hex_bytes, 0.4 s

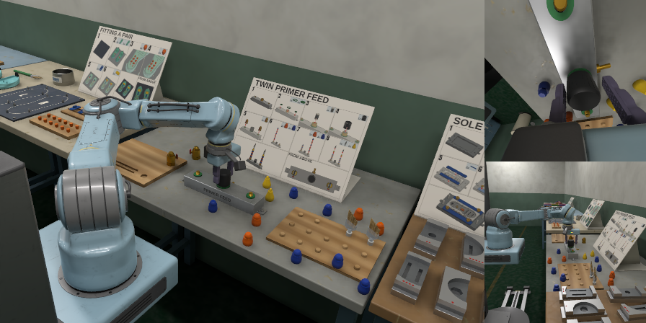R -30 595 998, 0 100 0, 60 0 80, 51. Base. Camera 662, 3 47 88, 100 -7 0

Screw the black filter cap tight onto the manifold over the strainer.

7FB7FF8008107EE80794F800800800
